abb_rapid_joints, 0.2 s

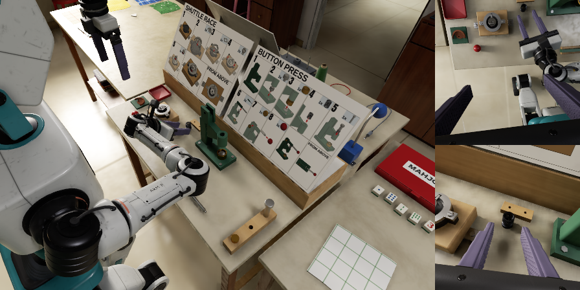R joints 69 -3 -96 88 18 -82 90, 533 126 32, 76 12 -64, 16 -99 0, 48. L joints -23 140 50 102 137 -92 45, 379 225 343, 0 0 -100, 0 -100 0, 128. Torso joints 306. Base. Camera 107 -556 833, 44 49 -75, 74 -67 0
T_ROB_R: MoveAbsJ [68.5,-3.3,-96.5,87.7,18.1,-81.8,90.4], vmax, fine, tool0;
T_ROB_R: g_MoveTo 48.1;
T_ROB_L: MoveAbsJ [-22.7,140.3,49.5,102.2,137.4,-92.4,45.2], vmax, fine, tool0;
T_ROB_L: g_MoveTo 128.0;
Set_torso [305.6];
Set_base [0.0,0.0,0.0];

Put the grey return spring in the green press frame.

T_ROB_R: MoveAbsJ [68.5,-3.2,-96.4,87.2,18.1,-81.3,90.2], vmax, fine, tool0;
Set_base [0.1,0.0,0.0];
